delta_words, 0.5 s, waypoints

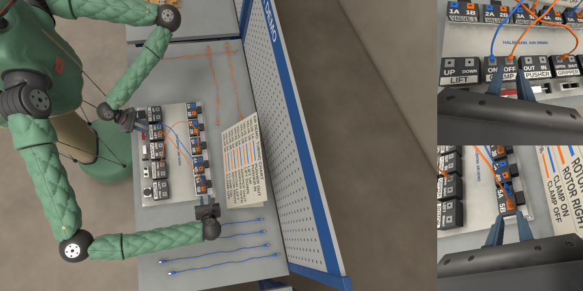R 16 1318 176, -10 72 69, 99 0 14, 24. L -294 1316 530, 71 70 -9, -12 0 -99, 24. Base. Camera 2295, 6 95 32, 100 -6 0

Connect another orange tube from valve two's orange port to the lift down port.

R right 21 up 86 away 31 tipnear 23 cw 1 tipright 3 L up 82 away 58 tipaway 5 cw 9 tipleft 23 B500500500
